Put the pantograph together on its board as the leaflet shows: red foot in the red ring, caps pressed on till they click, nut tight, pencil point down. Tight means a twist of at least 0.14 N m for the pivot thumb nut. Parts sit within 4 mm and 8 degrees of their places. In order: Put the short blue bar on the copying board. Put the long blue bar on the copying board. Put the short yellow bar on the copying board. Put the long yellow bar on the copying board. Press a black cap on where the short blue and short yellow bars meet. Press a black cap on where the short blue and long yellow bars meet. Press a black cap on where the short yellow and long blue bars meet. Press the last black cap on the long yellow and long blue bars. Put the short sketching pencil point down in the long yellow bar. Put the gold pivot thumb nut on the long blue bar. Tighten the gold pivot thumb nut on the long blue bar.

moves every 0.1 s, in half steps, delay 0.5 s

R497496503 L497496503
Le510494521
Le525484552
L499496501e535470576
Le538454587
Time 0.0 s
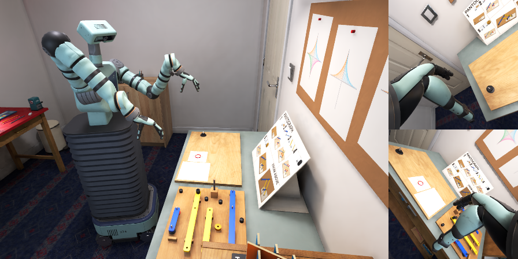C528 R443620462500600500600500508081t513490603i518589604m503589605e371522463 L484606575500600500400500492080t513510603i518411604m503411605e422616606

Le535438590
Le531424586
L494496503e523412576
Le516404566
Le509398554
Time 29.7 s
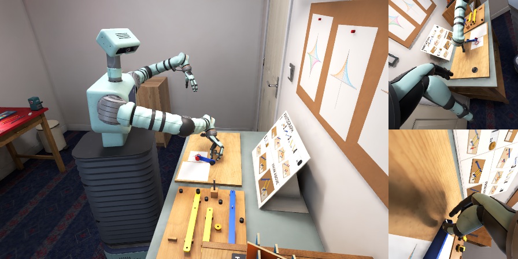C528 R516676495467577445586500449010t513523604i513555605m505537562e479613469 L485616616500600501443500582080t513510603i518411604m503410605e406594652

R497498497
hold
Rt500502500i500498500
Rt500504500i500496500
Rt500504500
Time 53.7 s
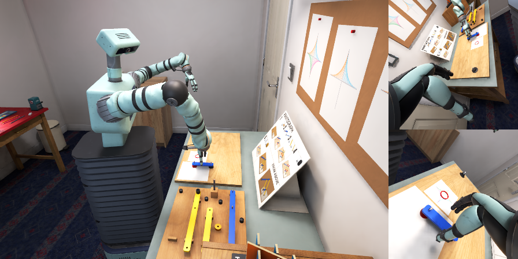C528 R499669485499600500515500599056t513504606i517572606m503573605e476562432 L485616616500600501443500582080t513510603i518411604m503410605e406595652

R497512497t500505500m500499500
R497510497t500502500i500499500
R499506499t500506499i500496499m500498499
Rt500502500i500501500m500501500
Rm500501500
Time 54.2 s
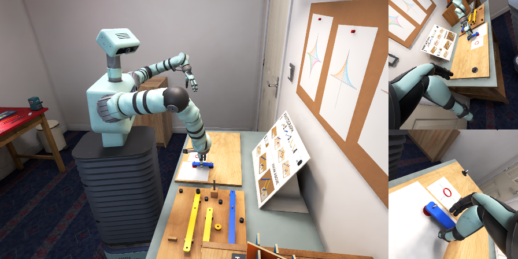C528 R498673485501600500515500599041t513510605i517563605m503564605e477566430 L485616616500600501443500582080t513510603i518411604m503410605e406595652

hold
Rt500501500i500498500m500499500
Rt500505500i500495500m500496500
Ri500495500
Rt500505500i500495500m500496500
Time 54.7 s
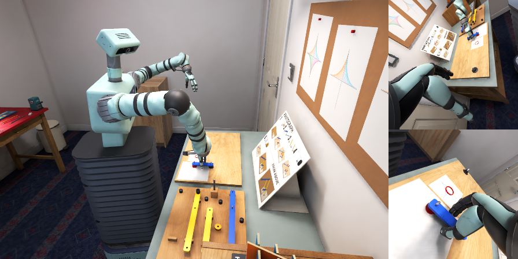C528 R499676485501600500515500599035t513515604i517562605m503564605e477569430 L485616616500600501443500582080t513510603i518411604m503410605e406595652

Rt500504500i500495500m500496500
Rt500504500i500495500m500496500
Rt500504500i500494500m500496500
Rt500504500i500494500m500496500
Rt500499500i500499500m500496501
Ri500500499m500496500
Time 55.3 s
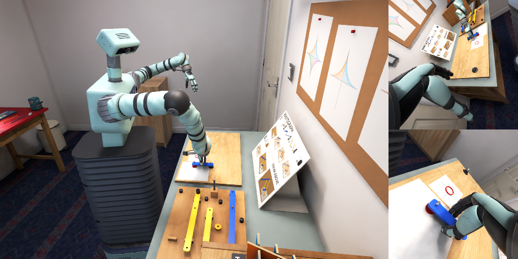C528 R499676485501600500515500599026t513520604i517558605m503560605e477569430 L485616616500600501443500582080t513510603i518411604m503410605e406595652

Rt500504499i500495499m500500499
Rt501510498i500493498m500500499
Rt501512497i500492498
Rm500498500
R499494499t501510498m500498499
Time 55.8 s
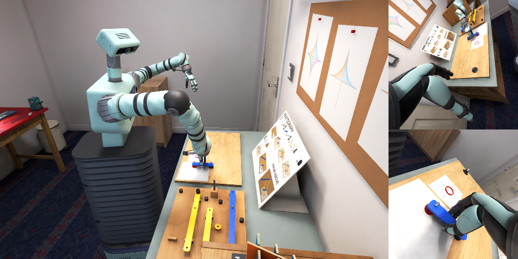C528 R499675485501600500515500599020t513522605i518554606m503555605e477569430 L485616616500600501443500582080t513510603i518411604m503410605e406595652

R499488499t501509498
R497486500
R497486500
R499488499
hold
